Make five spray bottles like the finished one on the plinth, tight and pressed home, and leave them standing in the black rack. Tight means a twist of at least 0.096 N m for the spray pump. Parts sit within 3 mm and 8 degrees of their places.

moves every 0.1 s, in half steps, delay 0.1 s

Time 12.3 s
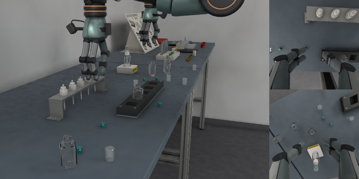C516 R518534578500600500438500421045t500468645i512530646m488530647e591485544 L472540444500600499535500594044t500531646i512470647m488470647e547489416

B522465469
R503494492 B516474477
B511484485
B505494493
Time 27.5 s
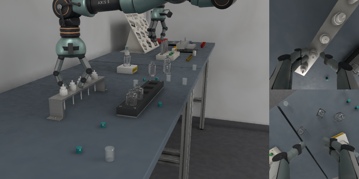C516 R529534608500600500430500428045t500468645i512530646m488530647e597485567 L451555463500600500598500519029t500524645i512477647m488478647e524481437

Lt500497501i500505500m500505500
Lt500496501i500506500
Lt500495500i500506500m500505500
Lt500494500i500506500m500506500
Lt500494500i500506500m500506500
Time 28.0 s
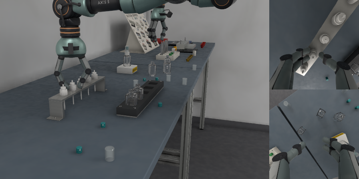C516 R529534608500600500430500428045t500468645i512530646m488530647e597485567 L451556463500600500598500519021t500520646i512482647m488482647e524481437

Lt500495500i500506500m500506500
Lt500497499i500503499m500502499
Lt500492496i500506497m500506497
Lt500487494i500509495m500509495
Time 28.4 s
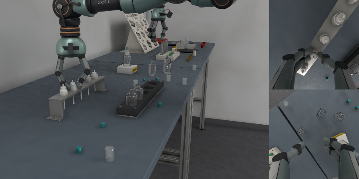C516 R529534608500600500430500428045t500468645i512530646m488530647e597485567 L451555463500600500598500519015t500518646i512485648m488485647e524481437

Lt500486494i500510496m500510496
Li500510496
L502490500
L502478500
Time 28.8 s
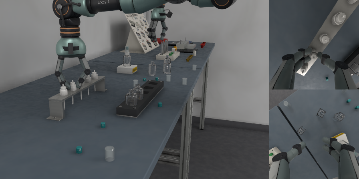C516 R529534608500600500430500428045t500468645i512530646m488530647e597485567 L451555463500600500598500519013t500516645i512486646m488486646e524481437

L502458498
L504442498
L508432499500494500500
L516432499500482500500
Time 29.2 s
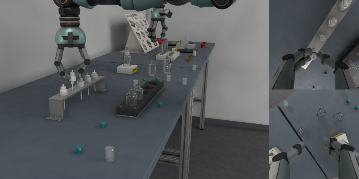C516 R529534608500600500430500428045t500468645i512530646m488530647e597485567 L451546464500600500598500519013t500516645i512486646m488486646e525482435

L546446502500448500500
L576464507500414500500
L593480510500396498500
L593484510502392498500
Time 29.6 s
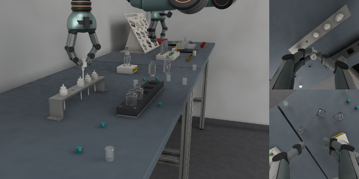C516 R529534608500600500430500428045t500468645i512530646m488530647e597485567 L462536465499600500580501560013t500516645i512486646m488486646e533488432

L593490510500392500500
L596494509500390500500
L594498508500392498500
L592500508500394498500
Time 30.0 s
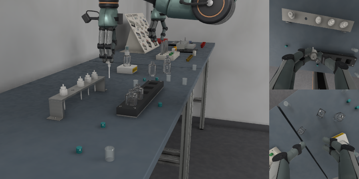C516 R529534608500600500430500428045t500468645i512530646m488530647e597485567 L482534467499600500512500599013t500516645i512486646m488486646e549495432

L585504510500398498500
L578510507500406498500
L556514505500434500500
L534514503500460500500
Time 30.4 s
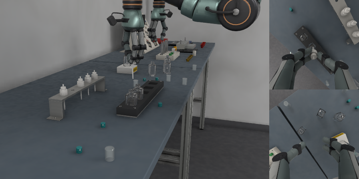C516 R529534608500600500430500428045t500468645i512530646m488530647e597485567 L499536469500600500445500584013t500516645i512486646m488486646e566499435

L514508499500482500500
L504504498
hold
hold
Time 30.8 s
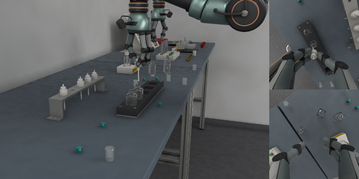C516 R529534608500600500430500428045t500468645i512530646m488530647e597485567 L502538469500600500435500576013t500516645i512486646m488486646e572499436

hold
L500502500
L498506502
L500508500
L502510498
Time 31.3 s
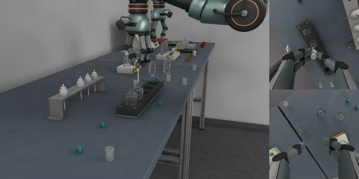C516 R529534608500600500430500428045t500468645i512530646m488530647e597485567 L501539470500600500435500576013t500516645i512486646m488486646e572499436

L502510498
L502510498
L502510498
L502510496
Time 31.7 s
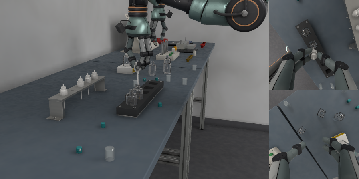C516 R529534608500600500430500428045t500468645i512530646m488530647e597485567 L501541470500600500435500576013t500516645i512486646m488486646e572499436

L502510498
L502510498
L502510498
L502510498
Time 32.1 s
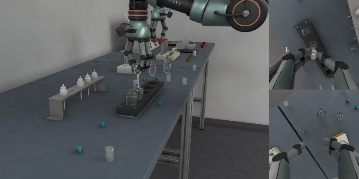C516 R529534608500600500430500428045t500468645i512530646m488530647e597485567 L501543470500600500435500576013t500516645i512486646m488486646e572499436

L502510498
L502510498
L502510498
L502510498
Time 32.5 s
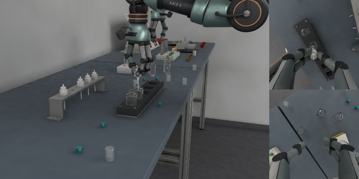C516 R529534608500600500430500428045t500468645i512530646m488530647e597485567 L501546469500600500435500576013t500516645i512486646m488486646e573499435

L500510498
L500510498
L502510498
L502510498
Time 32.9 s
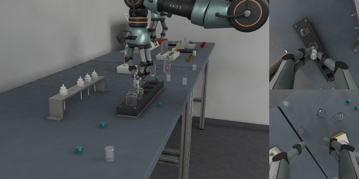C516 R529534608500600500430500428045t500468645i512530646m488530647e597485567 L501548469500600500435500576013t500516645i512486646m488486646e573499435

L502510498
L500510498
L502510498
L502510498
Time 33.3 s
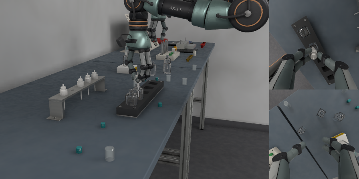C516 R529534608500600500430500428045t500468645i512530646m488530647e597485567 L502551469500600500435500576013t500516645i512486646m488486646e573499434

L502510498
L502508498
L502506498
hold
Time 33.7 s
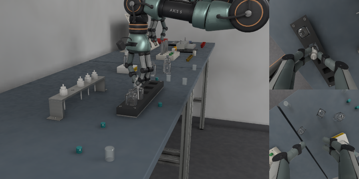C516 R529534608500600500430500428045t500468645i512530646m488530647e597485567 L502553469500600500435500576013t500516645i512487646m488486646e573499434

hold
L502500498500534500500t500483492i500512495m500513495
L502500498500568500500t500482492i500513495m500514495
L502500498500592500500i500514495
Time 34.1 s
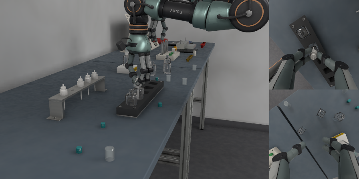C516 R529534608500600500430500428045t500468645i512530646m488530647e597485567 L502553469499600500443500582012t500516645i512486646m488486646e573499434

L504500498500606500500t500482492
L504500496500616500500
L504500496500618500500
L502500496500616500500
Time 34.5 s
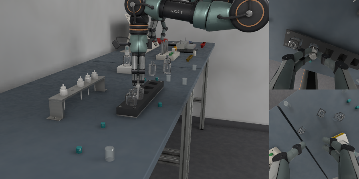C516 R529534608500600500430500428045t500468645i512530646m488530647e597485567 L502554469500600500513500599012t500515645i512486647m488486646e574499434

L502500496500614500500
L502500496500616500500
L502500496500616500500
L501500494500616502500
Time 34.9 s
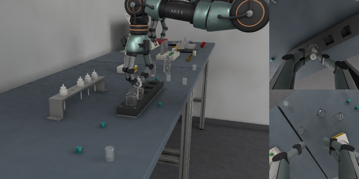C516 R529534608500600500430500428045t500468645i512530646m488530647e597485567 L502554469500600500583500556012t500515645i512486647m488486646e574499433

L500500496500614502500
L500500496500614500500
L498500496500614500500
L498500496500614500500
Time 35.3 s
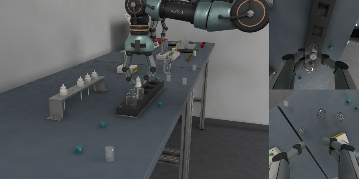C516 R529534608500600500430500428045t500468645i512530646m488530647e597485567 L503554469500600500597500474012t500515645i512486647m488486646e574499433

L498500498500616500500
L498500498500614500500
L498500500500614502500
L498500500500616502500
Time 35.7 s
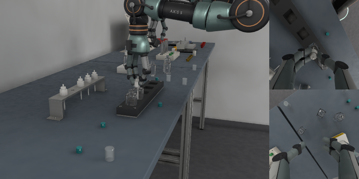C516 R529534608500600500430500428045t500468645i512530646m488530647e597485567 L502554468500600500545500411012t500515645i512486647m488486646e573499433

L498500500500616500500
L498500500500616500500
L500500500500614500500
L500500500500616500500
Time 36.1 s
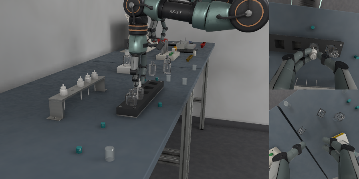C516 R529534608500600500430500428045t500468645i512530646m488530647e597485567 L501554468500600500463500407012t500515645i512486647m488486646e573499433

L500500502500614500500
L502500502500614500500
L502500502500614500500
L502500500500602500500
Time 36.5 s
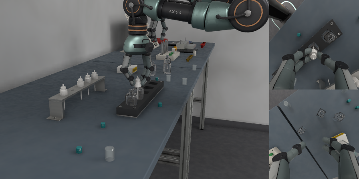C516 R529534608500600500430500428045t500468645i512530646m488530647e597485567 L501554469500600500403500477012t500515645i512486647m488486646e573499434

L502500500500582500500
L502500500500548500500
hold
L502500498
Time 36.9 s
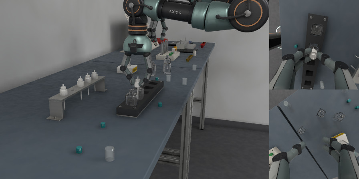C516 R529534608500600500430500428045t500468645i512530646m488530647e597485567 L501554469500600500403500525012t500515645i512486647m488486646e573499434

hold
Lt500487495i500512496m500510496
Lt500495499i500504499m500504499
L500500498500498500500t500501500i500499500m500499500
L500500498500496500500t500502500i500498500m500498500
L500500498500494500500t500503500i500497500m500497500
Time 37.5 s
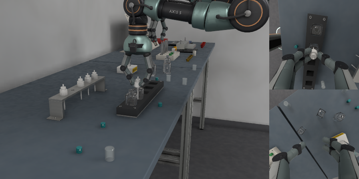C516 R529534608500600500430500428045t500468645i512530646m488530647e597485567 L501554469500600500403500524015t500517645i512485647m488485647e573499434

L502500498500492500500t500504500i500496500m500496500
L502500498500486500500
L500498498500460500500t500501500
L500496496500432500500i500498500m500498500
